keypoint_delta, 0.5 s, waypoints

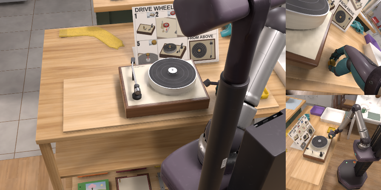R 340 1084 1107, 0 100 0, 5 0 100, 18, tips 15 32 124, 25 63 125, 6 65 125, -10 40 59, -21 40 54. Base. Camera 1112, 0 69 72, 100 0 0

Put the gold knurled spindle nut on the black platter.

R500479500501500513500500487t500509497i498494498m500495498r500501497l500501498 B500500500
